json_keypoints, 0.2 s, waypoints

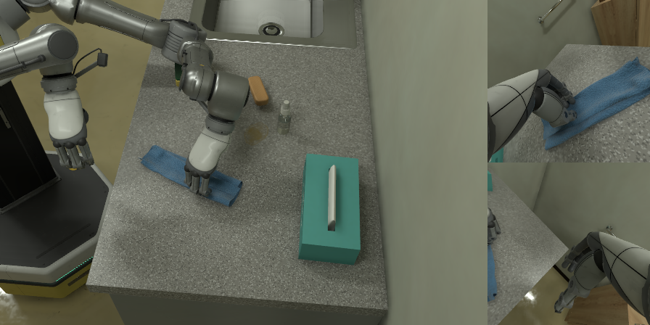R 562 85 157, 1 -1 -100, 87 -50 1, 58, tips 8 -13 132, 25 62 135, 7 61 135, -11 62 132. L 685 284 18, 0 0 -100, -38 92 0, 13, tips 16 -36 134, 25 -65 135, 6 -65 135, -11 -66 131. Camera 1247 -91 1003, -44 40 -81, 65 76 2
{"right": {"points": [561.3, 86.1, 276.7, 528.2, 104.7, 156.4, 595.5, 65.8, 157.0], "thumb": [8.4, -12.5, 132.2], "index": [24.8, 61.5, 135.3], "middle": [6.7, 61.4, 134.9], "ring": [-11.4, 62.2, 131.6]}, "left": {"points": [685.7, 283.7, 137.9, 679.2, 298.7, 17.9, 691.7, 268.5, 17.9], "thumb": [16.2, -36.2, 134.1], "index": [25.2, -65.1, 135.3], "middle": [6.2, -65.1, 135.2], "ring": [-11.3, -65.6, 131.1]}}

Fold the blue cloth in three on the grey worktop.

{"right": {"points": [561.8, 85.7, 276.3, 528.7, 104.3, 156.0, 596.0, 65.4, 156.6], "thumb": [8.8, -12.6, 132.6], "index": [24.8, 60.7, 135.3], "middle": [6.7, 61.3, 135.4]}, "left": {"points": [686.0, 283.9, 133.1, 679.3, 299.3, 13.1, 692.0, 268.6, 13.1], "thumb": [15.9, -35.7, 134.5], "index": [24.2, -65.0, 135.3], "middle": [6.2, -65.7, 135.3], "ring": [-11.3, -65.1, 131.1]}}
